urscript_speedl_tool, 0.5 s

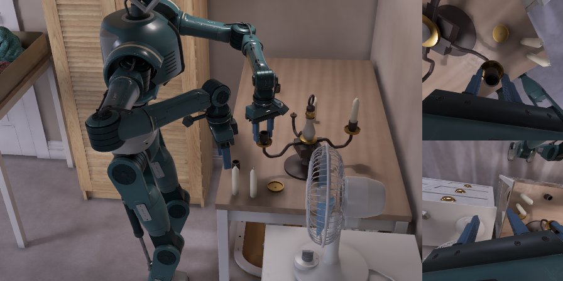R 8 858 1236, 9 100 1, -22 1 98, 60. L 140 961 1507, 0 100 0, -87 0 -50, 42. Base. Camera 1940, -2 54 84, 100 3 0

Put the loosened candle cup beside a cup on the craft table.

speedl(in_tool([0.000, 0.000, 0.000, 0.00, 0.00, 0.00]), a=5) # right
rq_move(115) # right
speedl(in_tool([0.000, 0.000, 0.000, 0.00, 0.00, 0.01]), a=5) # left
rq_move(176) # left
set_base([0.000, 0.000, 0.000])
